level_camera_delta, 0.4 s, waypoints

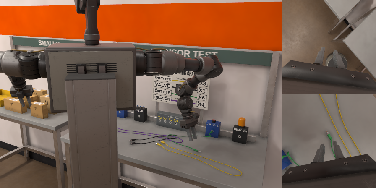R 309 685 1373, 23 93 -27, -76 0 -65, 28. L -666 499 1423, 2 94 34, 99 -6 11, 28. Base. Camera 760, 0 29 96, 100 -1 0

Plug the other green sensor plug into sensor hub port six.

R517560473501471500500 L500500500 B500500500
